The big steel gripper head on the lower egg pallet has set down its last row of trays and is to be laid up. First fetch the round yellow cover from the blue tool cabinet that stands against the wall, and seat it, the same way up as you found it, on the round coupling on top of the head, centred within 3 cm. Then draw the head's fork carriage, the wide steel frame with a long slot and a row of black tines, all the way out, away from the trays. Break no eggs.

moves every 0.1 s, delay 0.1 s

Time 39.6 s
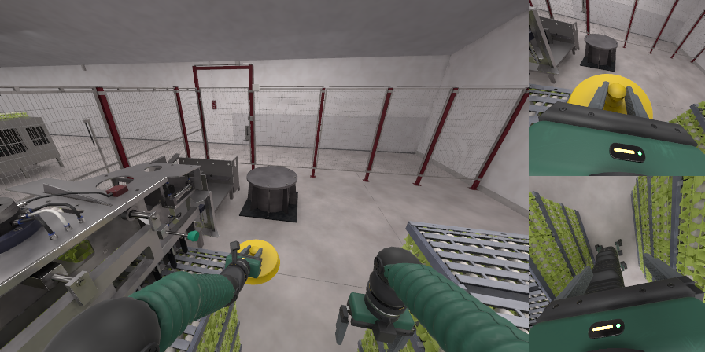C526 R562642306500600500598500483110e551552228 L492643382524542587597500474036e461558266 E510525

B538502500
B535501500
B531501500
B527501501
B524501501
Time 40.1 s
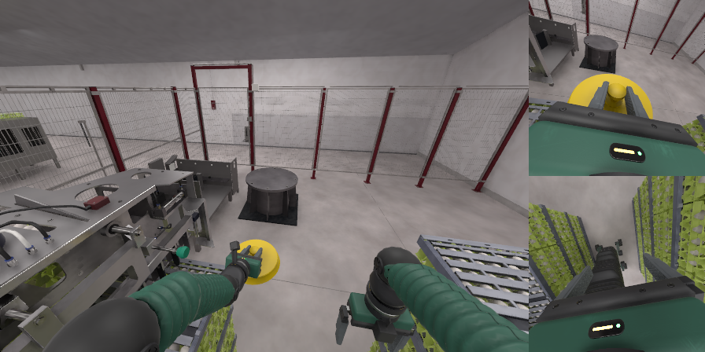C526 R562642306500600500598500483110e551552229 L492643382524542587597500474036e462558267 E510525

B520501500
B516501500
B512501500
B508501500
hold
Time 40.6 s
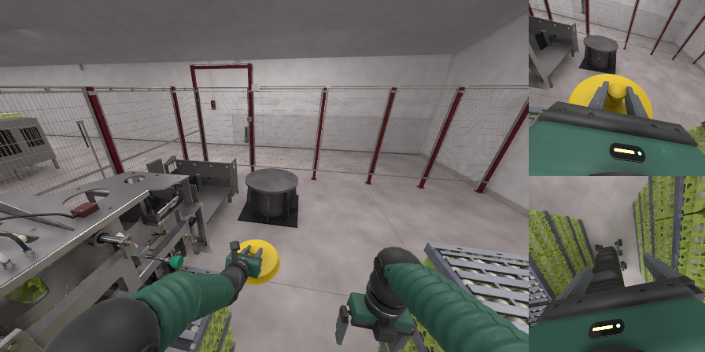C526 R562642306500600500598500483110e552552230 L492643382524542587597500474036e462558268 E510525

hold
hold
hold
hold
hold
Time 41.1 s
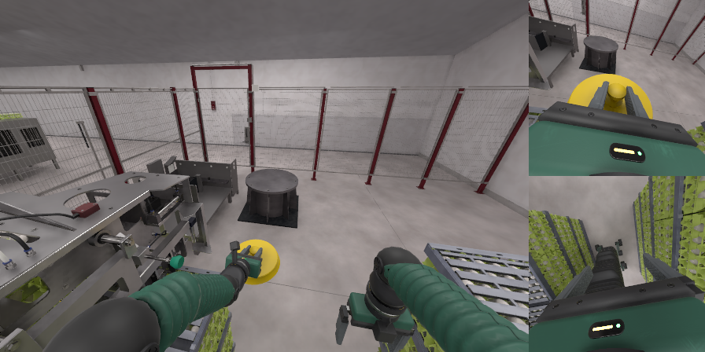C526 R562642307500600500598500483110e552552232 L492643382524542588597500474036e462558270 E510525

hold
hold
hold
hold
E502500
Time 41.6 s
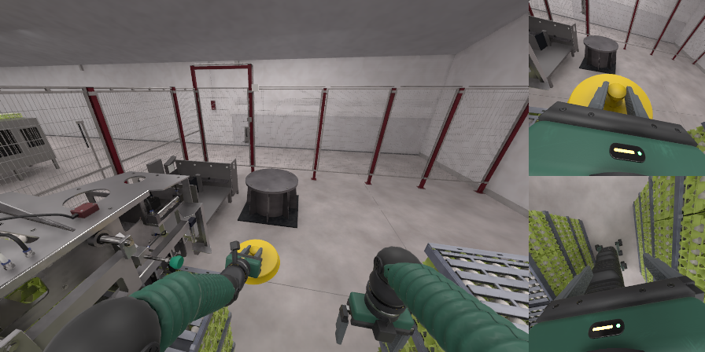C526 R562642307500600500598500483110e552552232 L492643382524542588597500474036e462558269 E510525

E518500
E546500
E580500
E610500
E631500
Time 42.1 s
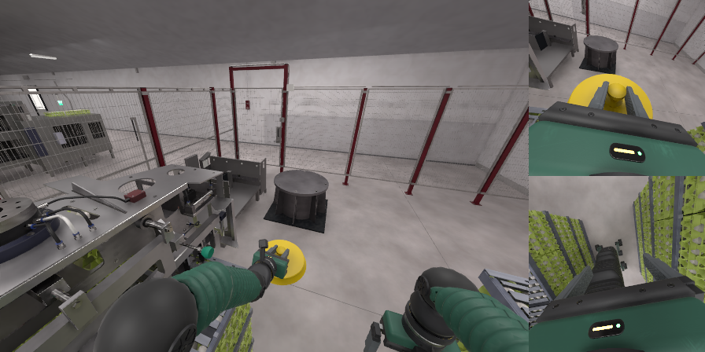C526 R583642285500600500589500455110e551552217 L538643378548542577585500447036e476558279 E527525

E639500
E635500
E618500
E590500
E555500
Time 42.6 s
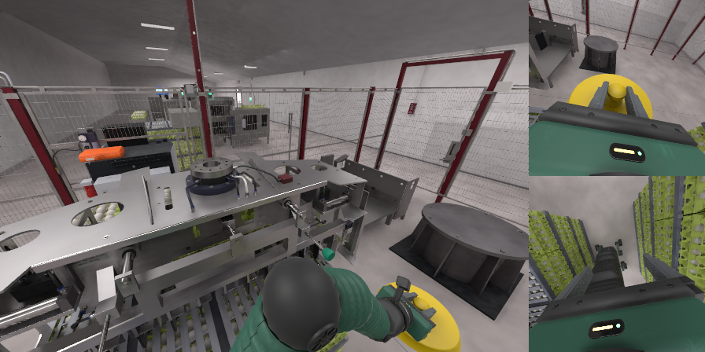C526 R603642223500600500544500410110e536552188 L623643325585542532535500406036e514558283 E564525

hold
hold
hold
hold
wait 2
L502486505500499500500
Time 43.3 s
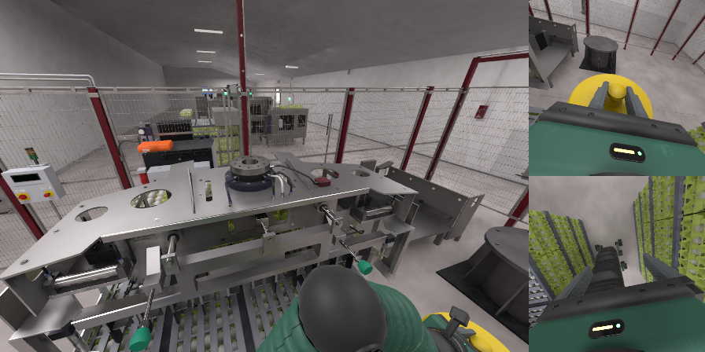C526 R602642209500600500531500405110e531552183 L635643307588542520522500402036e522558280 E572525

L505473512500498500500
L508461518500497500500
L510453522500496499500
L510449525500496499500
L509448526500496500500
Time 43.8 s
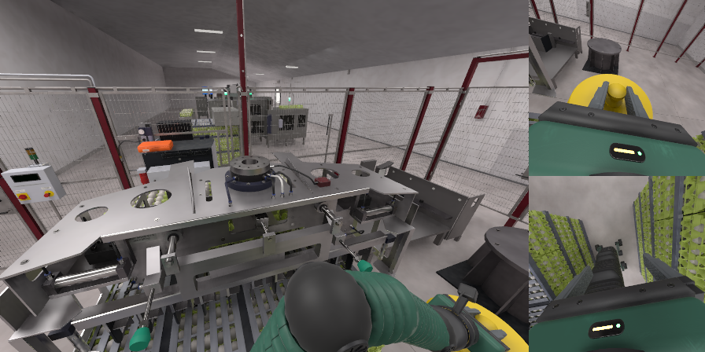C526 R602642209500600500531500405110e531552183 L640626315587542524527500404036e516556280 E572525

L507449529500495500500
L504450531501495499500
L500451533501494499500
L496452535500494499500
L492454537500494499500
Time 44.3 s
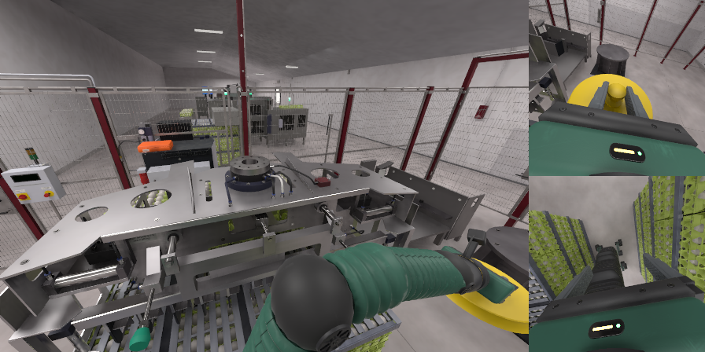C526 R602642209500600500531500405110e531552183 L643603330585542532535500406036e513555282 E572525

L489456538500493499500
L486458539500492499500
L484460541501492499500
L481463542501492500500
L477465543500491500500
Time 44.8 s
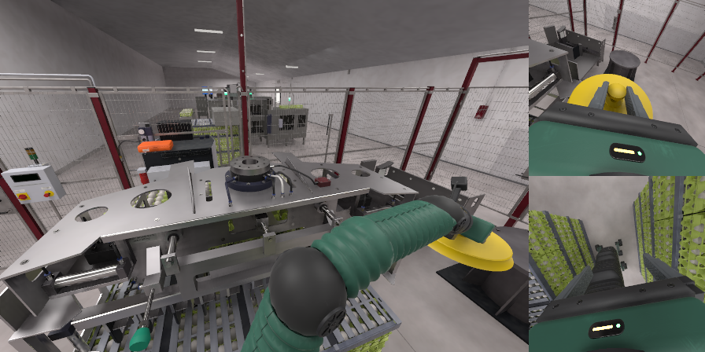C526 R602642209500600500531500405110e531552183 L638581350580542542546500411036e513556286 E572525

L474468543500491499500
L471471544501491499500
L468475544501490500500
L465478544500490500500
L463480542500490499500
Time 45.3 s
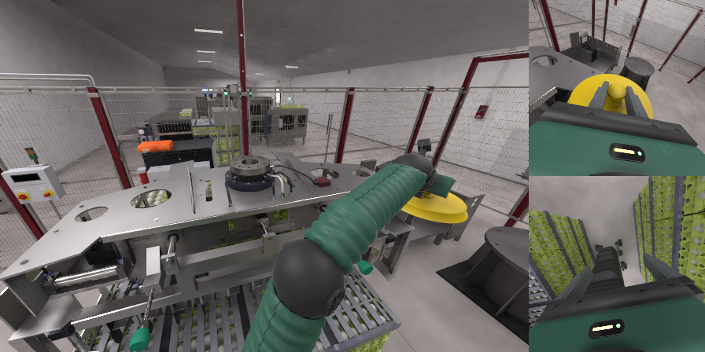C526 R602642209500600500531500405110e531552183 L624566374572542555560500420036e515557291 E572525

L461481541501490499500
L459483540501490500500
L457484538500490500500
L454487536500489500500
L452489534501489500500
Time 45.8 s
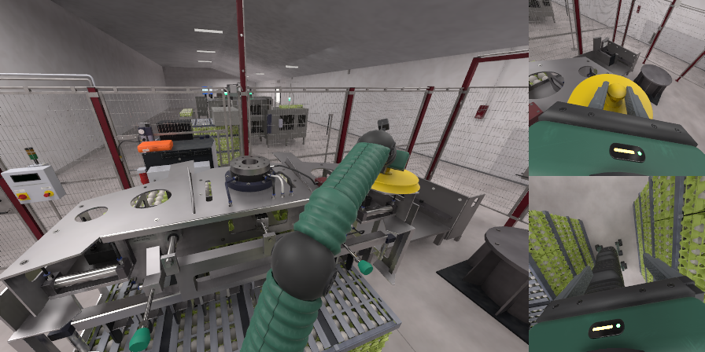C526 R602642209500600500531500405110e531552183 L604557396562542566574500432036e514559297 E572525

L450491532501489500500
L449492530500489500500
L448493528500489500500
L447495526500490500500
L446495524501490500500
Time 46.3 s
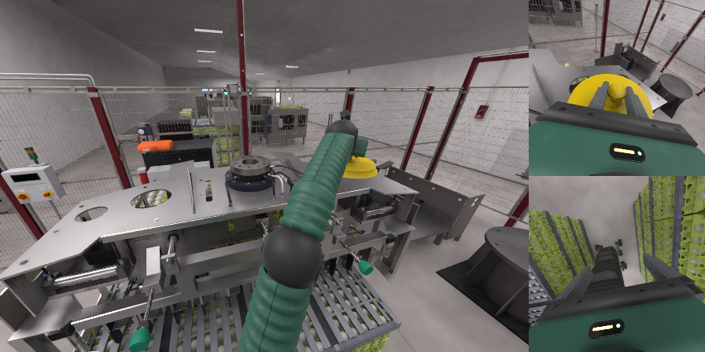C526 R602642209500600500531500405110e531552183 L578554414547543577585500448036e511559301 E572525

L445495522501489500500
L445495519500489500500
L444496517500489500500
L443496516500489500500
L441496514500489500500
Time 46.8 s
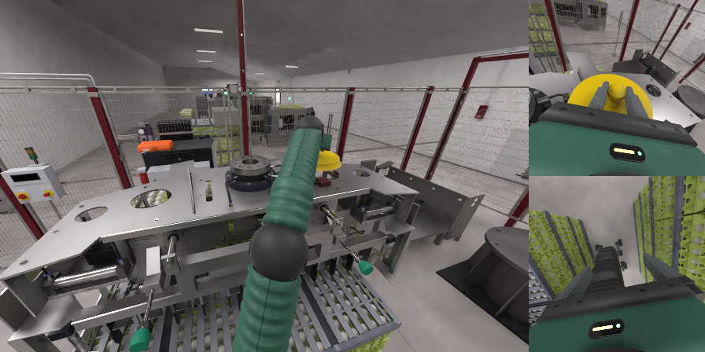C526 R602642209500600500531500405110e531552183 L549553427532542585594500465036e506559302 E572525

L441496511500489500500
L440496508501489500500
L440496505501489500500
L440497503500489500500
L440497502500490500500
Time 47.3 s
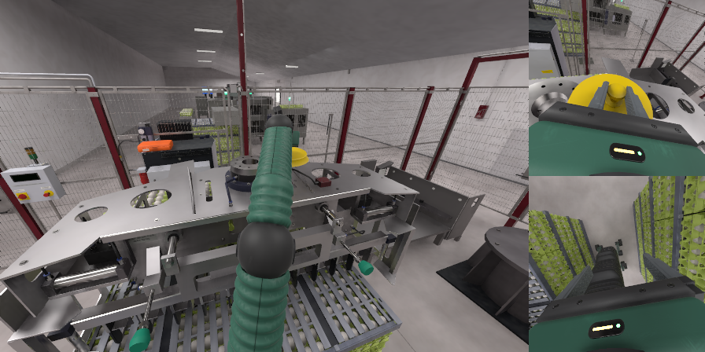C526 R602642209500600500531500405110e532552183 L518552434515542590599500484036e500558303 E572525

L441497503500490500500
L444497503500490500500
L451498502500491500500
L465502500501493500500
L480507499501496500500
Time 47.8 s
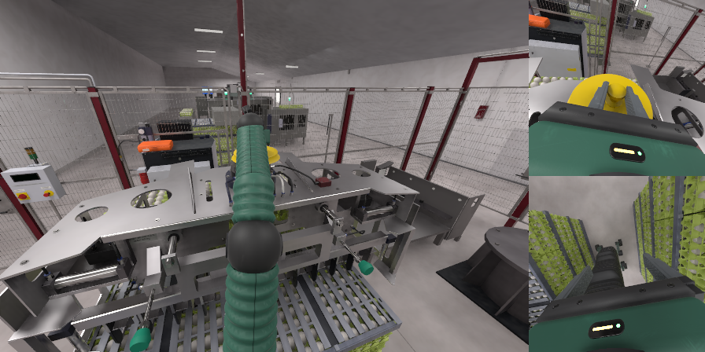C526 R602642209500600500531500405110e532552183 L489552436499543590600499502036e496559305 E572525

L491510497
L497511497
L500512497
L500513497
L499513497
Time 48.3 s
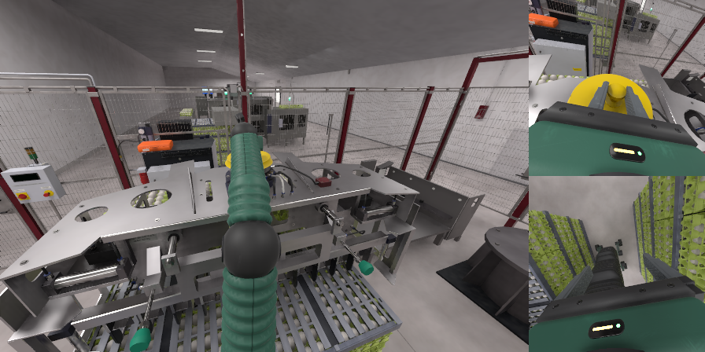C526 R602642209500600500531500405110e532552183 L484558437496542591600499505036e495557302 E572525

L498512497499500501500
L496509498
hold
hold
L496503499499499500534
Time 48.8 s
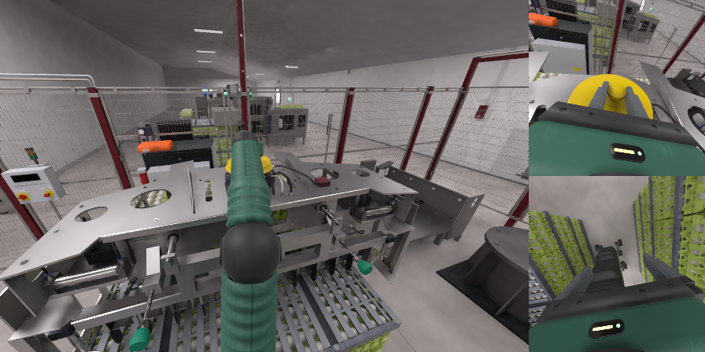C526 R602643209500600500531500405110e531552183 L484562437495541591600500505036e494557300 E572525

hold
L496503500
hold
hold
hold
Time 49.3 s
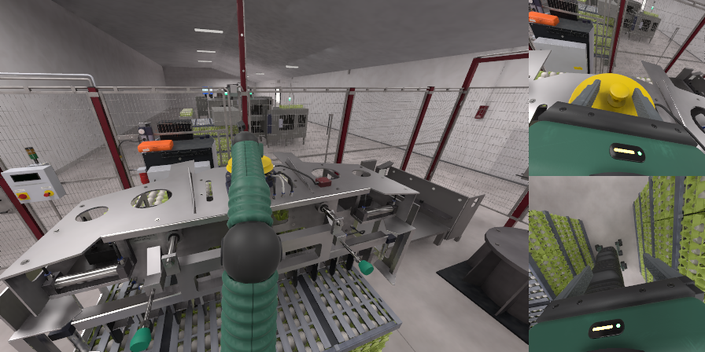C526 R602642209500600500531500405110e532552183 L484564437495542590600500506070e495557300 E572525

L500496495500500500503
L499488488
L499480482500500499503
L499478480
L499480481
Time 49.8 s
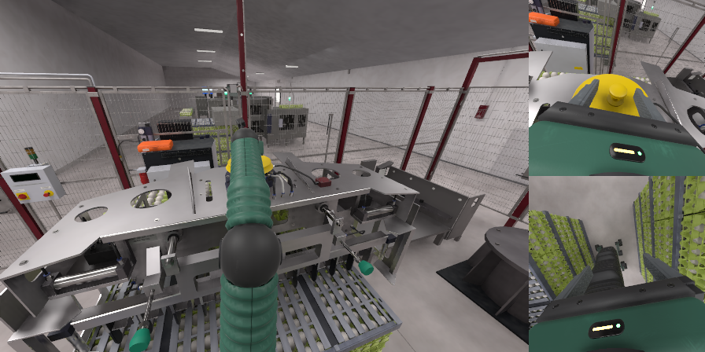C526 R602642209500600500531500405110e532552183 L484560433495542590600500506076e495556297 E572525

L500487488
hold
hold
hold
hold
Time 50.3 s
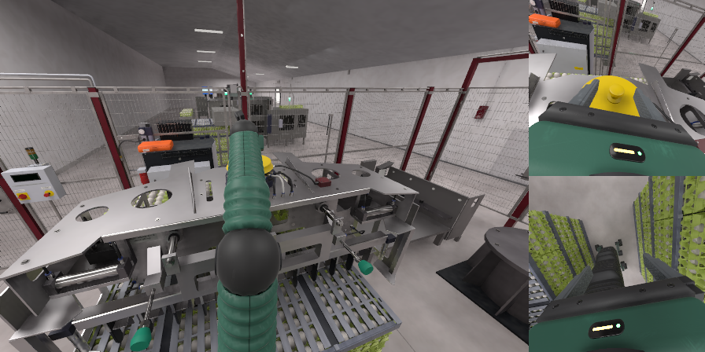C526 R602642209500600500531500405110e532552183 L484555429495542590600500506076e495555296 E572525

B500496500
B500485499
B500470499
L502493487 B500457498
B500449498
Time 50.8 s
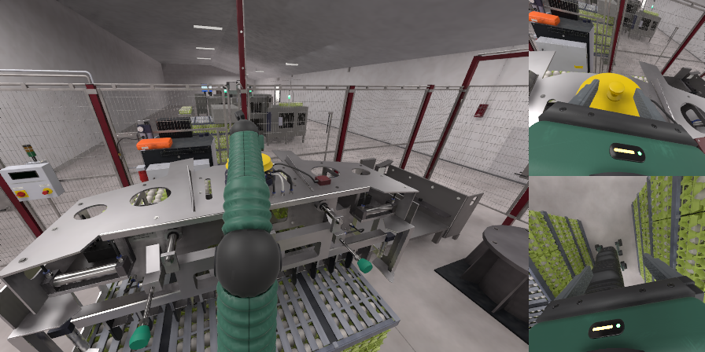C527 R603641206500600499531499405110e534552177 L485557428495544590600499506076e497554288 E572525

B499447498
B499451498
B500461498
B500476499
hold
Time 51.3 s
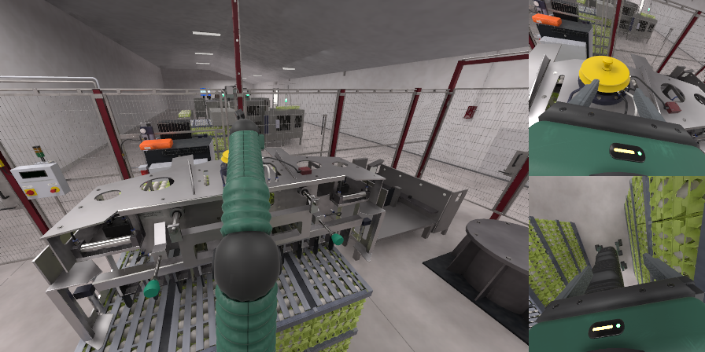C525 R602643211499600502531502405110e530553189 L484552430495541591600500505076e493555302 E572525

hold
hold
hold
hold
hold
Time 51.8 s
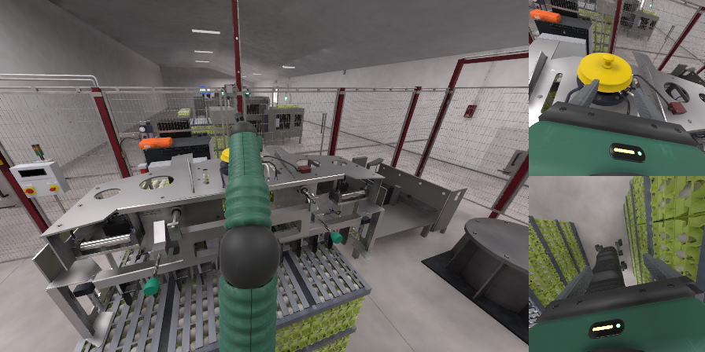C526 R602642210500600499531499405110e532552181 L484557431495543590600500506076e495556296 E572525

hold
hold
hold
L498501502500500500500
R497498505 L497502506 B500500500
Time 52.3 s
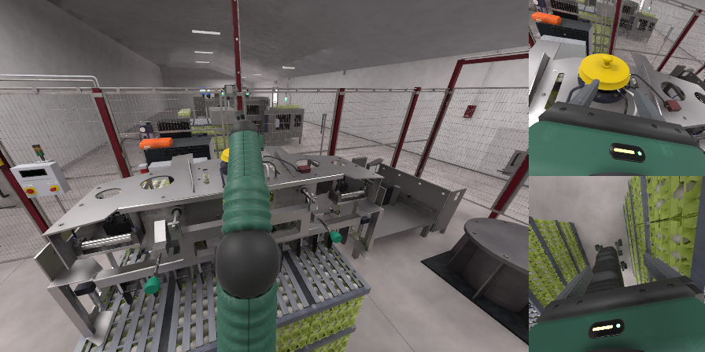C526 R602643209500600501531501405110e531553185 L484554429495542591600500506076e494555296 E572525

L500504504498502501500
L507505498496504504500
L515506491495507507500
L522507486493509510500
L525508484492511511500
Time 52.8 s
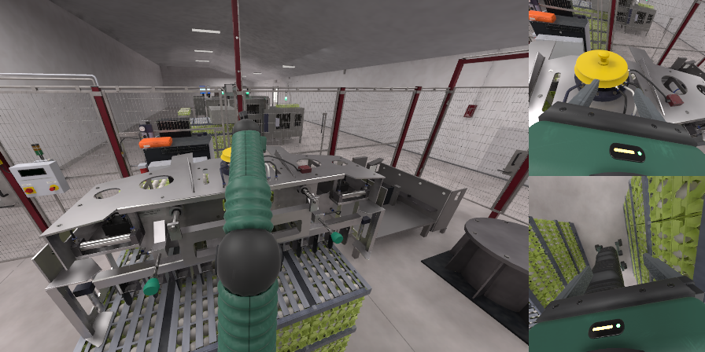C526 R602642209500600500531500405110e532552182 L488557428498546589600506500076e495555294 E572525

L527509484491511511505
L526511486490511511500
L525512488490511511497
L524512489491512511500
L524512489491512511500
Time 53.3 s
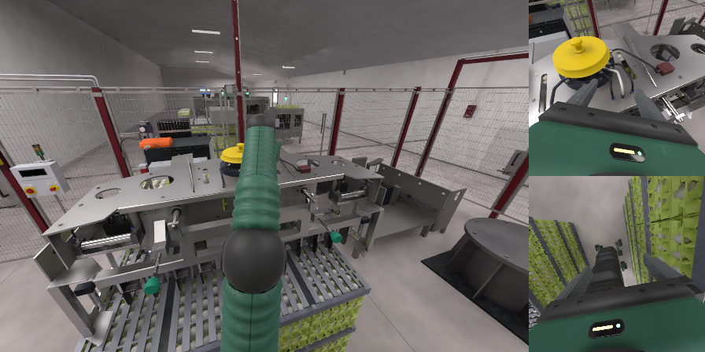C526 R602642209500600500531500405110e532552183 L503564421504562579593526475078e497556298 E572525

L524511487490511511500
L524511486490511511500
L524511486491511511500
L524511486491511511504
L522512486491511511500
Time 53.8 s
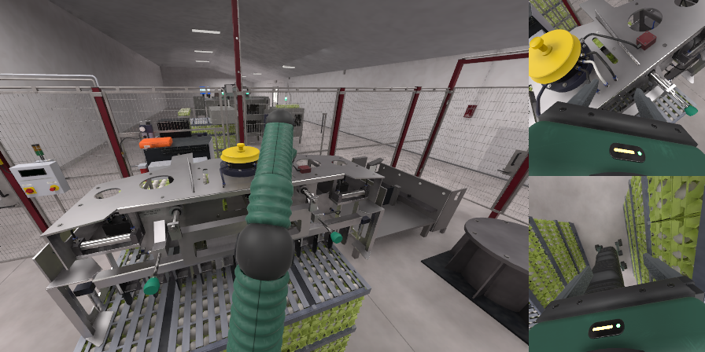C526 R602642209500600500531500405110e532552183 L515570416505574567581537454078e501558303 E572525

L519516487490511511500
L516521489490512511500
L513525491490512511500
L509529492490511510500
L505534492490511510503
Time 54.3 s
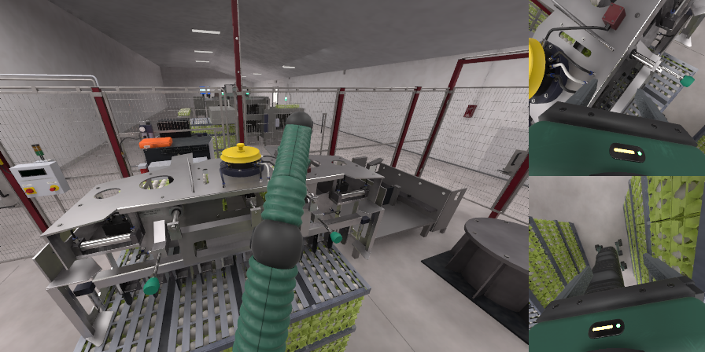C526 R602642209500600500531500405110e531552183 L526581411501585552560541431082e506563310 E572525

L502539492490511510500
L500541493490511510495
L498542495489510509500
L497541498489509507494
L496538501490506504500
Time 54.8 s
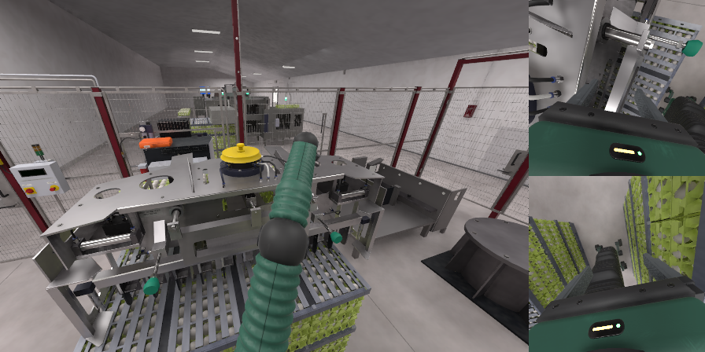C526 R602642209500600500531500405110e531552183 L527604408493594534535534413078e510566316 E572525

L496535503491503501500
L496532505491502499500
L496530506492501498500
L496527506493500498500
L497523505494500497503
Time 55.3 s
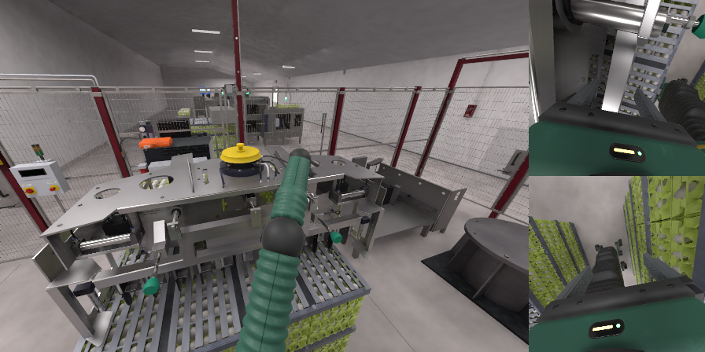C526 R602642209500600500531500405110e531552183 L526623411494598518530519407078e510575326 E572525

L498515502496500498500
L499506499498500499497
hold
L499497497500500500460
L499497497500500500460
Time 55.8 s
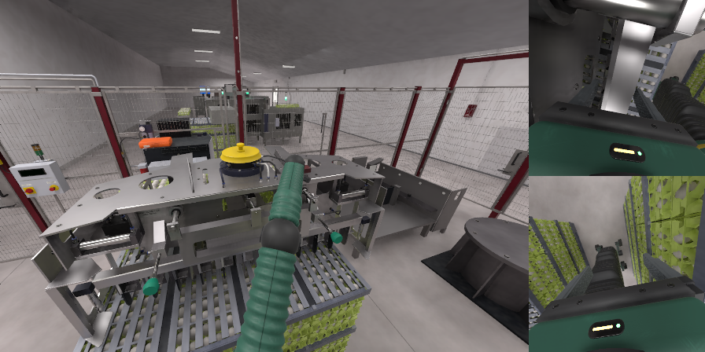C526 R602642208500600500531500405110e531552182 L525629413496599512531513406076e510579329 E572525

L499498498500500500460
L498498499501500500460
L497498503502500500460
hold
hold
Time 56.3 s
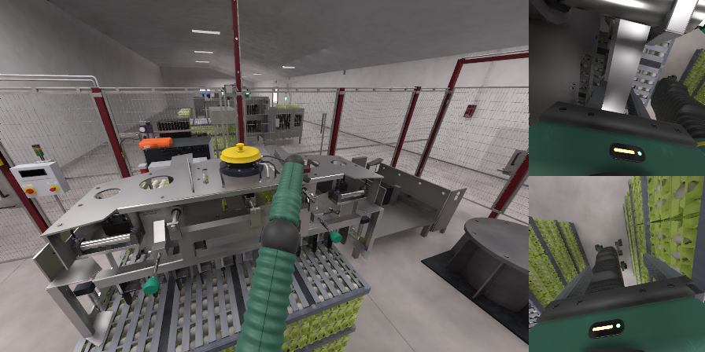C526 R602643209500600500531500405110e531552183 L525629412496599511531511405040e509580331 E572525

hold
L501497492503500501500
L505497478
L511497460502500500500
L516497444501500500500
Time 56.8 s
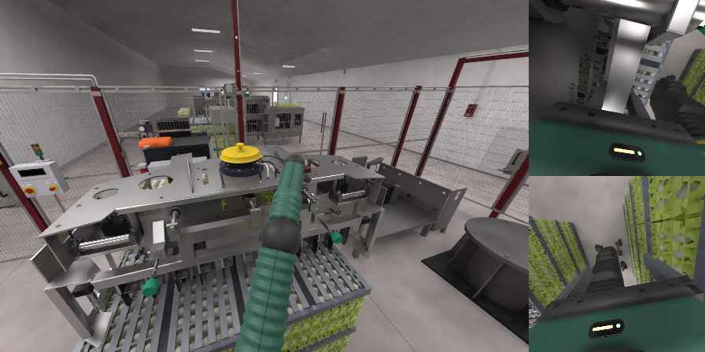C526 R602642208500600499531500405110e531552180 L526629408497599510531511405040e509576324 E572525

L519497434
L521497430500500500500
L521497430
L520497433500500501500
L519497436
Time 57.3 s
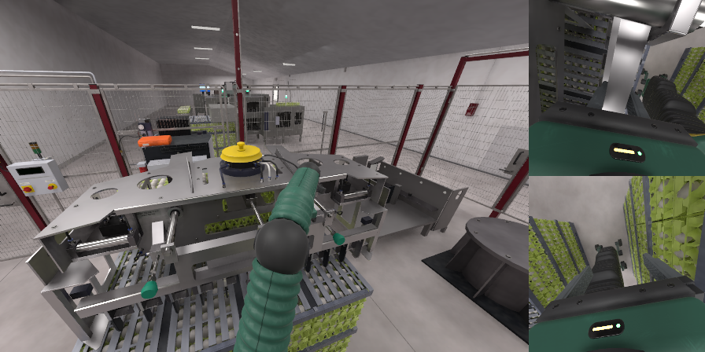C526 R603642206500600500531500405110e532552178 L536629380498600507531507405038e508558296 E572525

L518497439500500501500
L518497440
L518497440501500501500
L518497440501500501500
L517497443501500501500
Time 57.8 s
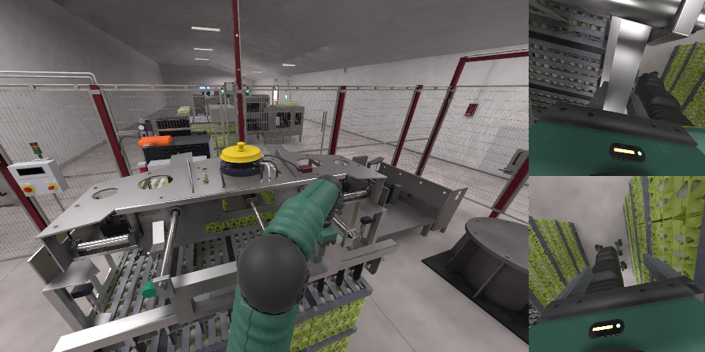C526 R603642206500600499531499405110e533552179 L543629357499600504531504405037e503554284 E572525

L514497452
L511497461
L509497470
L507497475
L506497477
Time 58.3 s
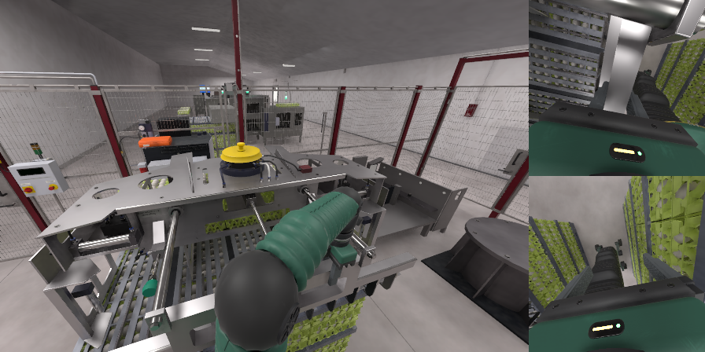C526 R603642207500600500531500405110e532552180 L549629341500600502531502405035e499552277 E572525

L506497478
hold
L503497487
hold
hold
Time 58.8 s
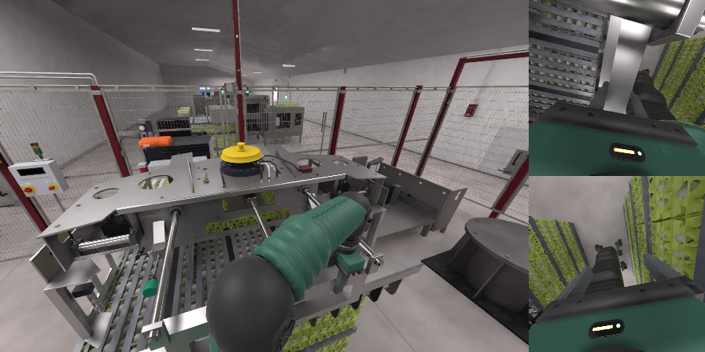C526 R603642207500600500531500405110e533552180 L551629336500600501531501405035e498552275 E572525

hold
L502497492504500502540
L502497492504500502540
L501497493504500502540
L499498496503500501530
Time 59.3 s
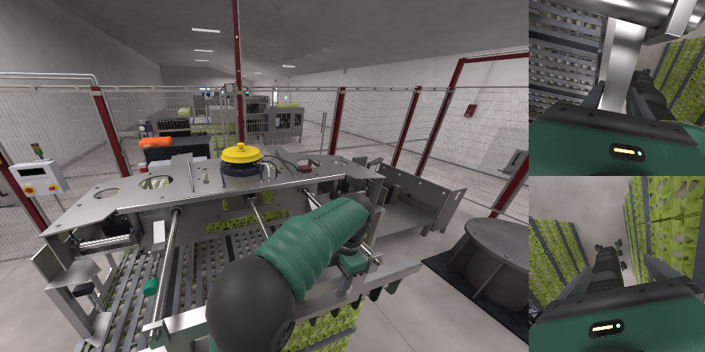C526 R603642208500600500531500405110e532552182 L551629335499600503531503405059e497552277 E572525

L498499500
hold
L497494504
L497484503
L499472502500499500503
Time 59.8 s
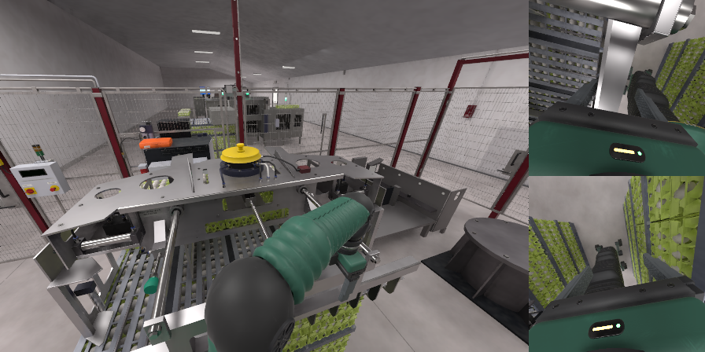C526 R602642209500600500531500405110e531552183 L550626337499600505531505405082e496552278 E572525

L500463500
L506458496500500500500
L514458491
L521462488500500500504
L525468486
